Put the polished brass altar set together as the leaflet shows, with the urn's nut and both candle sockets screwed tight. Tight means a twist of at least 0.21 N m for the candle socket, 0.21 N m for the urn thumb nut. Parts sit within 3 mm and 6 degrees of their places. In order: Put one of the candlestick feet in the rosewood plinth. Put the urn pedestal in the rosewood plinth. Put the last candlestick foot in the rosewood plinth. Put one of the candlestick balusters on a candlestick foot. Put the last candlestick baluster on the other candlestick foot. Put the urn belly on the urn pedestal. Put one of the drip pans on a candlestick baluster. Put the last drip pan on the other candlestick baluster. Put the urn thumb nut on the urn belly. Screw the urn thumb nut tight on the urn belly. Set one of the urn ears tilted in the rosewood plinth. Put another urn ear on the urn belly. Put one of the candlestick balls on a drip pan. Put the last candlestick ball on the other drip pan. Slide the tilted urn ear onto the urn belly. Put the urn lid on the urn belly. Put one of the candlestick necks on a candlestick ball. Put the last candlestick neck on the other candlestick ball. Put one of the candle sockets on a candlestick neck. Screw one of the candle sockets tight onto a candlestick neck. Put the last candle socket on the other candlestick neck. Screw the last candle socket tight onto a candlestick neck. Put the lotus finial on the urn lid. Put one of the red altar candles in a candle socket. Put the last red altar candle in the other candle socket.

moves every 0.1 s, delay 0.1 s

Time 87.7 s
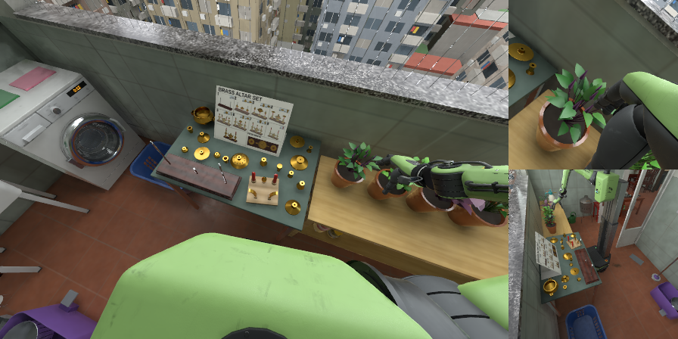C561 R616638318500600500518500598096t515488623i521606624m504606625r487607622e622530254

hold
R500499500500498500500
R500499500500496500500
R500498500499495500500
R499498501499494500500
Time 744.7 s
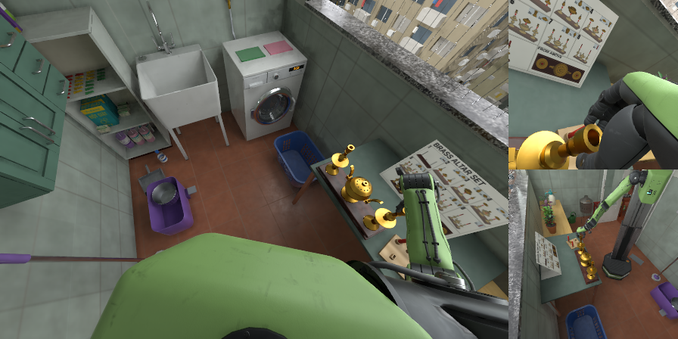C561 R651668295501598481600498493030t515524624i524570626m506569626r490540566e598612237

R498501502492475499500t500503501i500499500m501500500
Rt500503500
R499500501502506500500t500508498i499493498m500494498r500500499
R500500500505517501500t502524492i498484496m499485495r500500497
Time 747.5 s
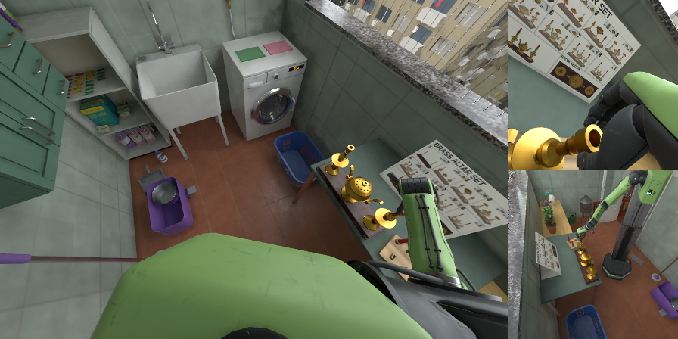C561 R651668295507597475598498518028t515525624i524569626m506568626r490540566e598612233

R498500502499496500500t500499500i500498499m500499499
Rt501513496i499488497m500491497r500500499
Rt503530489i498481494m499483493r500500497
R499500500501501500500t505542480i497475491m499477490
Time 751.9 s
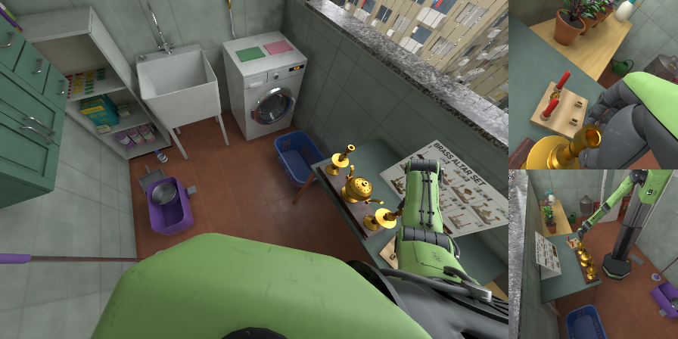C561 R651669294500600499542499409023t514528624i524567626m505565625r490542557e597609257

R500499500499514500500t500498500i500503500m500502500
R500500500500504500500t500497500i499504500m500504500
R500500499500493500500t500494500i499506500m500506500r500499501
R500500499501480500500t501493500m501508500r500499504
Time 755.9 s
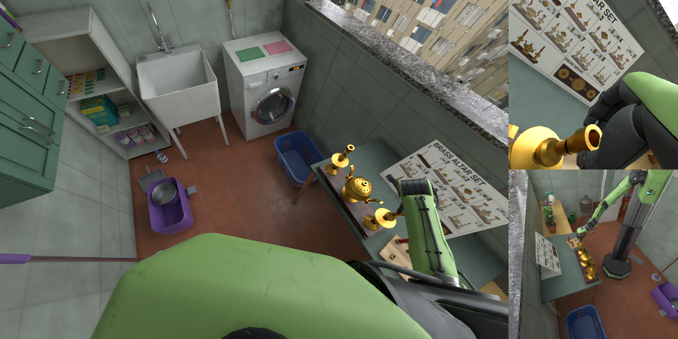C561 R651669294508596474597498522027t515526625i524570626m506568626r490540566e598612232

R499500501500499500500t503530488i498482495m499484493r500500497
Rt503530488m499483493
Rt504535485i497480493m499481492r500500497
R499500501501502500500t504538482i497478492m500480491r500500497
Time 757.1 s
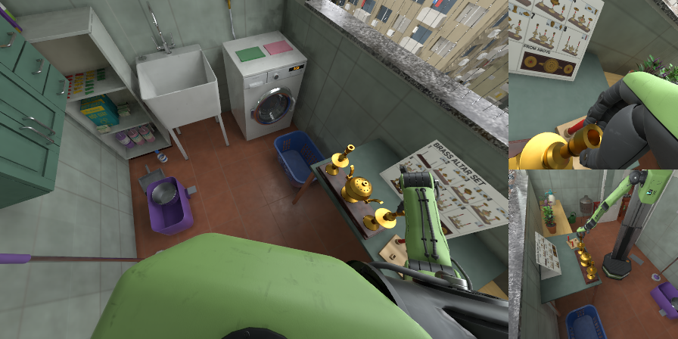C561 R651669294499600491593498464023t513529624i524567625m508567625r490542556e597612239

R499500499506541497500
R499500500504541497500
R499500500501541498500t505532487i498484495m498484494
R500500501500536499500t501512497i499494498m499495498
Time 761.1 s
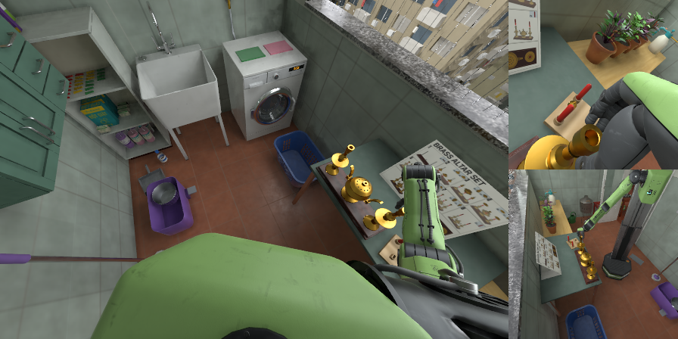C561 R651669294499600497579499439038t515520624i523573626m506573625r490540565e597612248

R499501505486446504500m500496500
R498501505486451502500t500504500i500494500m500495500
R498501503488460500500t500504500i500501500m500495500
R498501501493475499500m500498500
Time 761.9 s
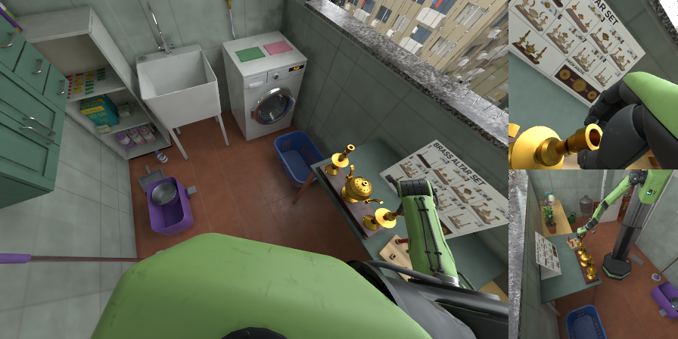C561 R651669295507597476599497516025t515528624i524569625m506568625r490540565e598612232

R501500499510534500500r500500497
R500499498511538499500t507540480i497477492m499479490r500500497
R500499498511540497500t507539481m499479491
R500499498509540497500t507535484i498478493m500481492r500501497
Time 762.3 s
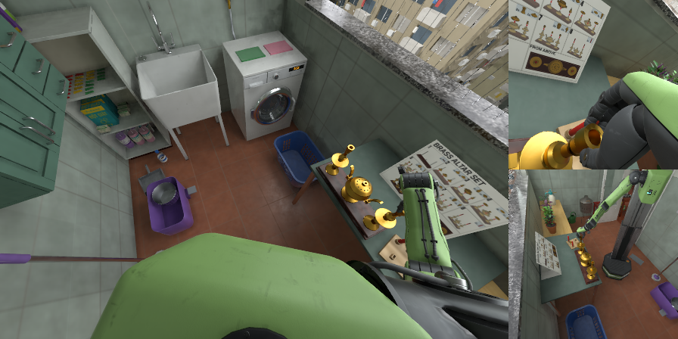C561 R651669295498599490595498469023t514530624i523568625m505567624r490540561e597613238

R499500498507540497500t506534485i498480493m501482493r500501497
R499500498505541497500t505528489i498483495m501486495
R499500499502541498500t504529489r500501498
R500500500500537499500t501515496i498492498m500493498r500500499
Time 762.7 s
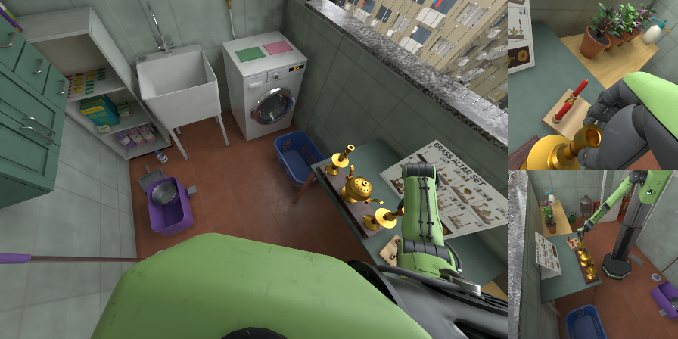C561 R651669295500600500561500421023t515528624i525567625m506566624r490541558e596611250

R500500500499530499500t499500500i500501500m500501500r500500501
R499500500499520499500t500499500i500502500m500502500
R499500499499511500500t500498500i500503500m500503500
R499500499500500500500t501497500i500503500m500503500
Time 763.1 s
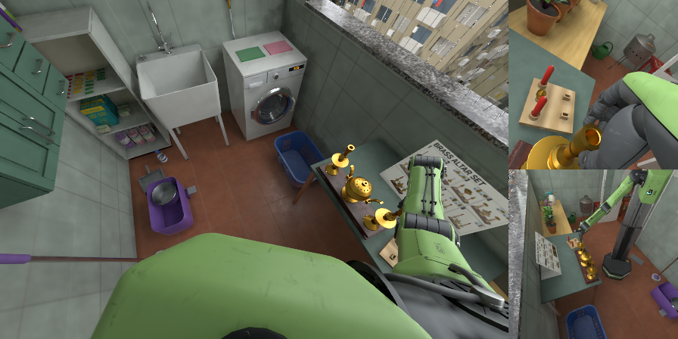C561 R650669294500600499527499404027t514526624i525570626m506568624r490541559e597605264

R500500500501490500500t501493500i500505500m500506501r500499502
R501499499501476500500i499503500m500503501r500499505
R501499499501461501500t500496500r500499505
R500500499498451502500t500499500r500500505
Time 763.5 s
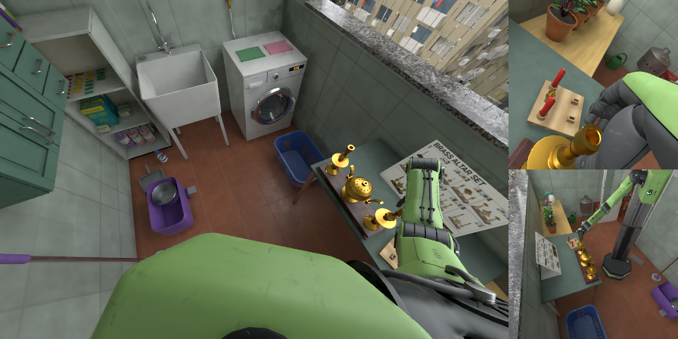C561 R651669294500600499548499412038t515520624i524574626m506573625r490540562e597607259

R500500501495447504500m501500500
R500500503490445504500t500506500i500494500m501495500
R499501504487445504500t500505500
R498501504486450502500t500505500i500494500m500495500
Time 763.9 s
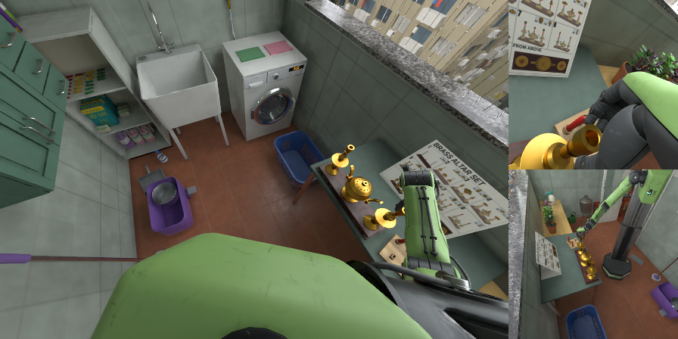C561 R651669294499599489596498471033t515522624i524571626m507570625r490541566e597612241

R498501503487458500500t500504500i500499500m500495500
R497501503491471499500t500504500m499500500
R498501502496486499500t500501500
R498500502499496500500t501513497i499490498m500492497r500500499
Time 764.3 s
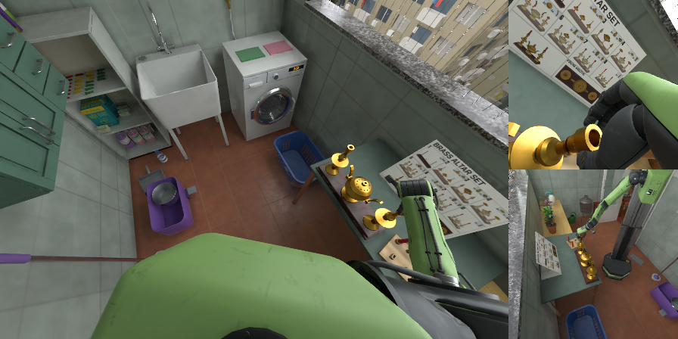C561 R650669295509596474597498524028t515526624i524570626m506568626r490541566e598612232

Rt503528489i498481494m500483493r500500497
Rt504537483i497477492m500478490
R499500501t505539481i497476491m499478489r500500497
R499500501501502500500i496477492r500500497
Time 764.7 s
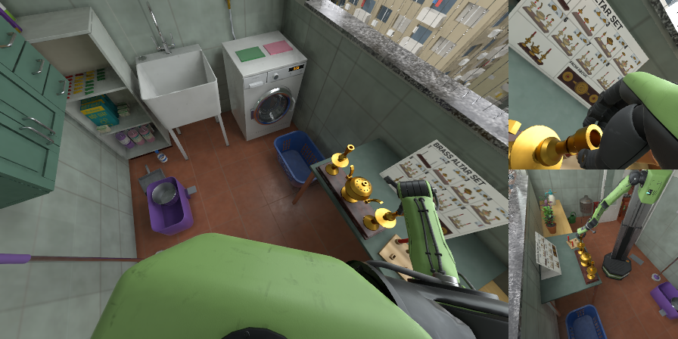C561 R650669295509596474597498525023t515528624i524567625m507567625r490541563e598612231

R499500501502508501500
R500500501505516501500r500501497
R501499499507524501500
R501499498510532500500r500501497
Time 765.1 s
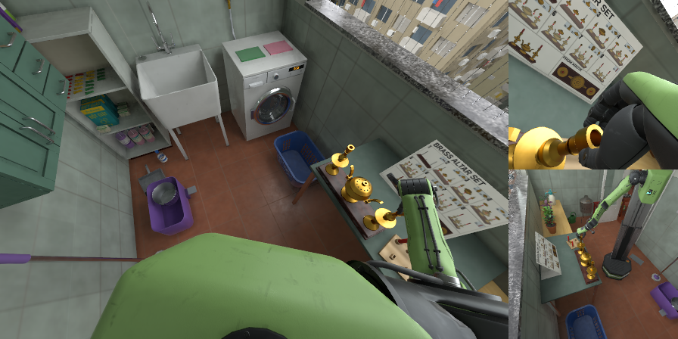C561 R650669295505597478599498510023t514529624i523567625m505567625r490541560e598612233

R501499498511538499500
R500499498511540498500t504533485i498480493m501482492r500501497
R499499498510540497500t504531487i498481493m501483493
R499499498508540496500t505535484i497479492m500481492
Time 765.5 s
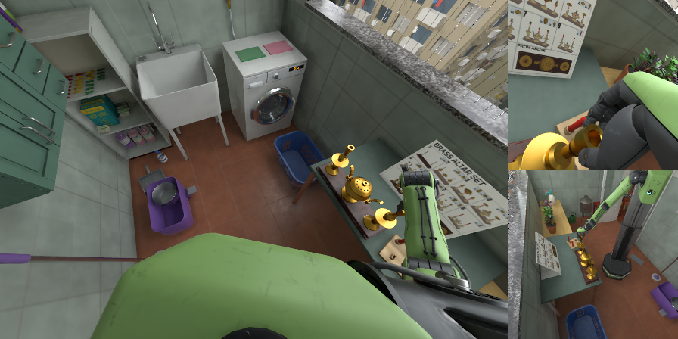C561 R651669295498600493590499457023t515529624i524567626m506566625r490542557e597612240

R499500499505540497500t506539481i496477491m499479491r500501499
R499500500502541498500t505537483i496479493m499481492
R499500500500538499500t502522493i498488497m500489497
R499500500499532499500t500502500i500499500m500499500r500499500
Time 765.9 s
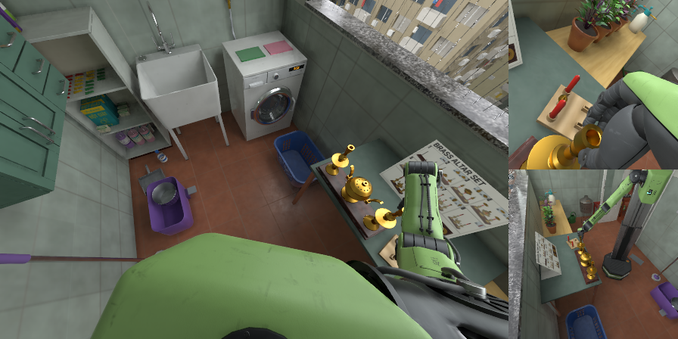C561 R651669294500600500552500414023t515528624i525567626m506566624r490543555e596610253

R499500500499523499500t500499500i500501500m500501500
R498500500500513499500t500498500i500503500m500503500
R499500500500502500500t500497500i500503500m500504500
R500500499500492500500t500493500i500506499m500506500r500499502
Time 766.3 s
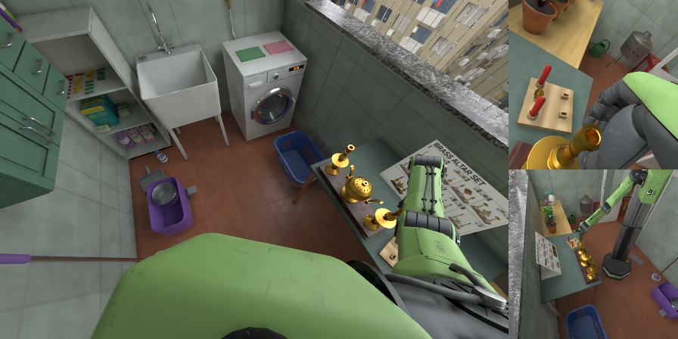C561 R650669294501600499526499403028t515526624i525570626m506569625r490542555e597604265

R501499499501479500500i499505499r500499505
R500500499501464501500t501496500i499502499m500502500r500499505
R500500499499452502500i499500500r500499506
R500500500496447503500r500499506
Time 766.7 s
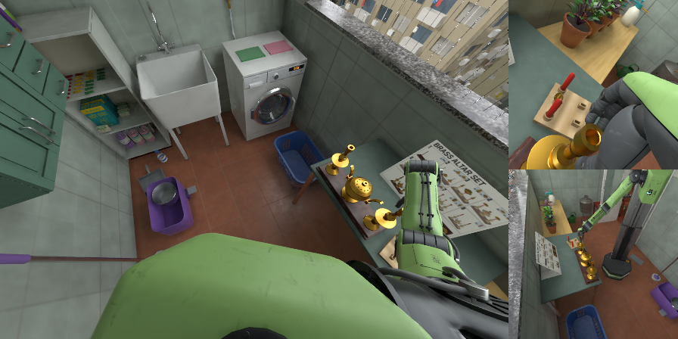C561 R650669294500600499560500420039t515520624i524574625m506574625r490541560e596609255

R500500503491446504500t500505500i500496500m500496500r500499505
R500500504487445504500
R499501505485448502500i500496500m500496500
R498501504487456500500t500504500i500496500m500496500
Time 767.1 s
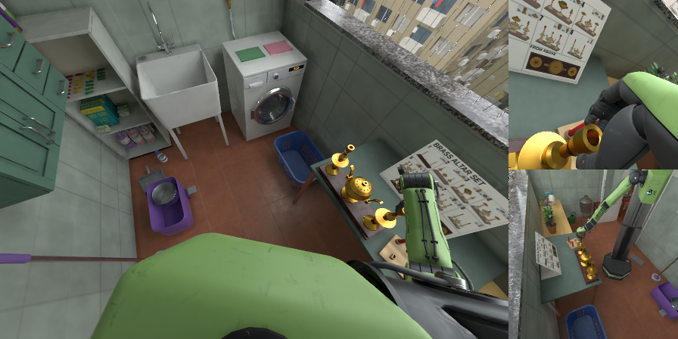C561 R651669294500599484599498486031t515524624i524571625m506570625r490540566e597612238

R498501503490469499500t500503500i500496500m500496500
R498501501495485499500t500503500i500501500m500501500
R499501501500500500500t500501500i499499500m500499500
R500500501504513501500t501518495i498491498m500491497r500501499
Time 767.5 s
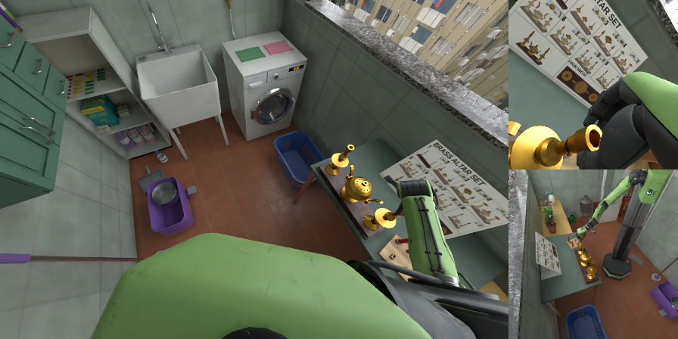C561 R650669295509596474597498523028t515526624i524570625m506569625r490540566e598612231

R501500500507523501500t503533487i498482495m499482493r500500497
R501500498510531500500t505541480i498478492m499478490
R500499498511536499500r500500497
R500499497511539498500t506540480i497479492m499478490r500500497
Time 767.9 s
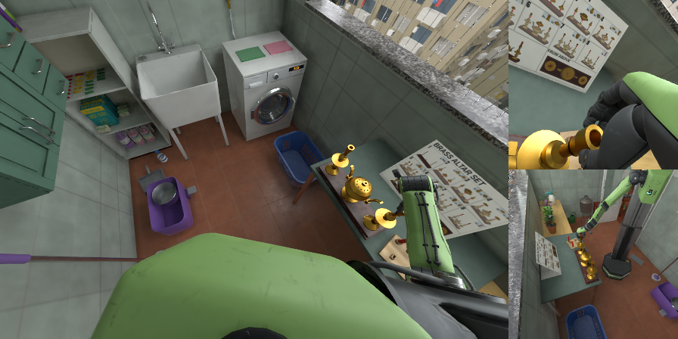C561 R651669295500599484599498488023t514529624i525567625m506567625r490540563e598612235

R500499498510540497500
R499499498508540497500r500501497
R499500498505540497500t507540480m501479491r500501497
R499500498503540498500
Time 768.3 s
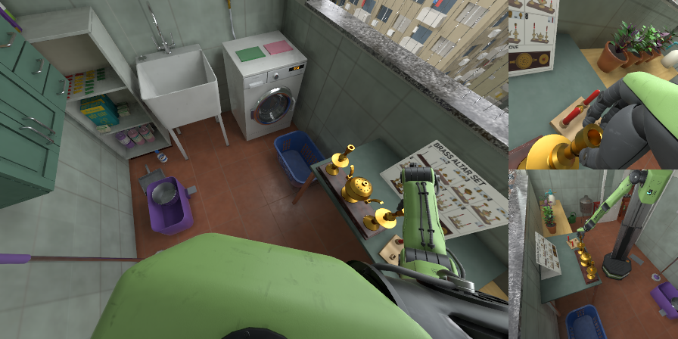C561 R651669295499600498576500435022t514530624i525567625m504566624r490541560e597612245

R499499499501539498500t504527490i497485496m501487495
R499500499499533499500t500507498i499497499m500497499r500500501
R499500499499525500500t499499500i500501500m499501500
R499499499499515500500t499498500i500502500m499503500
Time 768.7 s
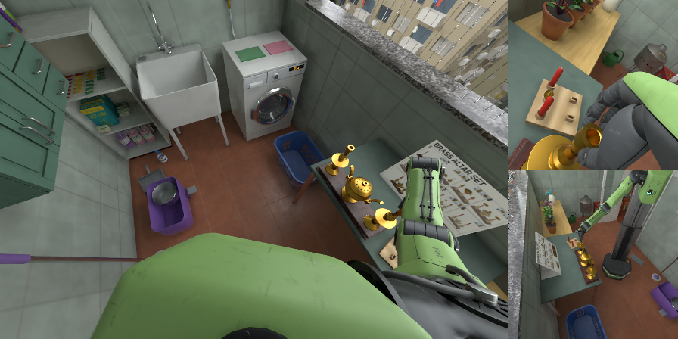C561 R651669294500600499534499406024t515528624i526568625m504567624r490541558e596607260

R499499499500505500500t499498500i500503500m499504500
R499500499500494499500t500494500i500505500m500505500r500499501
R500500499501482500500t500493500i499506500m501504501r500499504
R501500499501466500500i498502500m502502501r500499505
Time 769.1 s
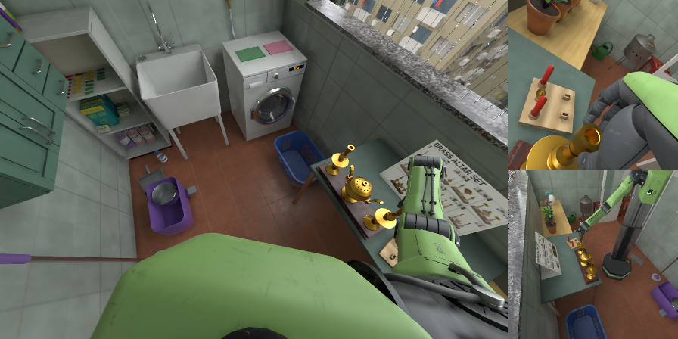C561 R650669294500600499532499405033t514524624i526572625m503571624r490541560e597605263

R501499500500454501500t500498500r500500505
R500500500496448503500m502501500
R500500502492446504500t501505500i500496500m501496500r500500502
R500500504488445504500i500495500m501495500
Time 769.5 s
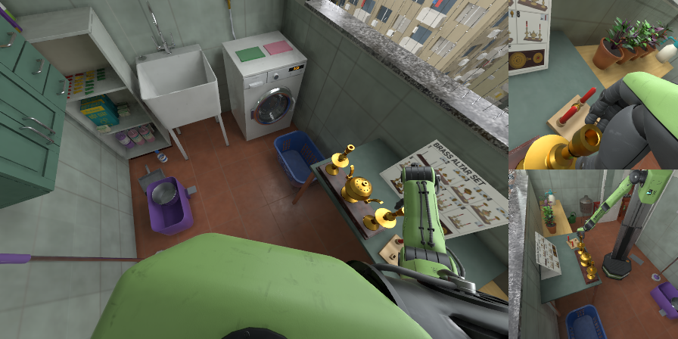C561 R651669294498600495584499445038t515520624i524573625m506573625r490540565e597612246

R499501505485447503500i500495500
R498501504486455501500t500503500i500495500m500495500
R497502503489465499500t500503500i500495500m500495500
R498501502495481499500i499500500m500499500
